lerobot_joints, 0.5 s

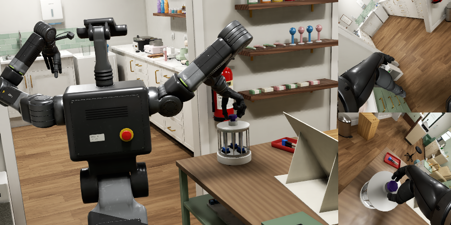R joints 17 133 -37 132 72 -60 112, 258 -526 1092, 0 0 -100, 28 -96 0, 45, tips 15 16 124, 24 76 125, 6 76 125, -10 41 63, -22 40 57. L joints 95 39 -45 100 68 -115 46, 467 218 1310, 0 0 -100, -100 0 0, 96, tips 15 12 123, 21 -106 124, 4 -106 125, -13 -107 122, -28 -104 102. Torso joints 364. Base. Camera -1632 -53 1625, 96 -10 -25, -12 -99 -7
{"right_j1.pos": 16.6, "right_j2.pos": 133.4, "right_j3.pos": -36.6, "right_j4.pos": 132.4, "right_j5.pos": 72.3, "right_j6.pos": -60.4, "right_j7.pos": 111.6, "right_grip.pos": 47, "right_thumb_x.pos": 14.7, "right_thumb_y.pos": 16.4, "right_thumb_z.pos": 124.2, "right_index_x.pos": 24.2, "right_index_y.pos": 76.0, "right_index_z.pos": 125.2, "right_middle_x.pos": 6.5, "right_middle_y.pos": 76.3, "right_middle_z.pos": 125.5, "right_ring_x.pos": -10.2, "right_ring_y.pos": 41.0, "right_ring_z.pos": 63.3, "right_little_x.pos": -21.5, "right_little_y.pos": 39.6, "right_little_z.pos": 57.4, "left_j1.pos": 95.5, "left_j2.pos": 39.1, "left_j3.pos": -45.0, "left_j4.pos": 99.7, "left_j5.pos": 67.7, "left_j6.pos": -115.4, "left_j7.pos": 45.7, "left_grip.pos": 100, "left_thumb_x.pos": 15.0, "left_thumb_y.pos": 12.0, "left_thumb_z.pos": 123.1, "left_index_x.pos": 21.1, "left_index_y.pos": -105.6, "left_index_z.pos": 124.2, "left_middle_x.pos": 4.0, "left_middle_y.pos": -106.2, "left_middle_z.pos": 125.3, "left_ring_x.pos": -12.6, "left_ring_y.pos": -106.9, "left_ring_z.pos": 121.5, "left_little_x.pos": -28.2, "left_little_y.pos": -104.4, "left_little_z.pos": 102.2, "t1.pos": 363.8, "forward.pos": 0.0, "left.pos": 0.0, "turn_left.pos": 0.0}

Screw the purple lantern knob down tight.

{"right_j1.pos": 24.6, "right_j2.pos": 141.1, "right_j3.pos": -55.8, "right_j4.pos": 129.3, "right_j5.pos": 81.5, "right_j6.pos": -19.1, "right_j7.pos": 53.9, "right_grip.pos": 46, "right_thumb_x.pos": 14.7, "right_thumb_y.pos": 16.5, "right_thumb_z.pos": 124.3, "right_index_x.pos": 24.6, "right_index_y.pos": 76.1, "right_index_z.pos": 125.2, "right_middle_x.pos": 6.5, "right_middle_y.pos": 76.9, "right_middle_z.pos": 125.4, "right_ring_x.pos": -10.2, "right_ring_y.pos": 39.8, "right_ring_z.pos": 66.0, "right_little_x.pos": -21.3, "right_little_y.pos": 39.4, "right_little_z.pos": 58.9, "left_j1.pos": 95.6, "left_j2.pos": 39.1, "left_j3.pos": -45.0, "left_j4.pos": 99.6, "left_j5.pos": 67.6, "left_j6.pos": -115.4, "left_j7.pos": 45.7, "left_grip.pos": 100, "left_thumb_x.pos": 15.0, "left_thumb_y.pos": 12.0, "left_thumb_z.pos": 123.1, "left_index_x.pos": 21.1, "left_index_y.pos": -105.6, "left_index_z.pos": 124.2, "left_middle_x.pos": 4.0, "left_middle_y.pos": -106.2, "left_middle_z.pos": 125.3, "left_ring_x.pos": -12.6, "left_ring_y.pos": -106.9, "left_ring_z.pos": 121.5, "left_little_x.pos": -28.2, "left_little_y.pos": -104.4, "left_little_z.pos": 102.2, "t1.pos": 363.2, "forward.pos": 0.0, "left.pos": 0.0, "turn_left.pos": 0.0}
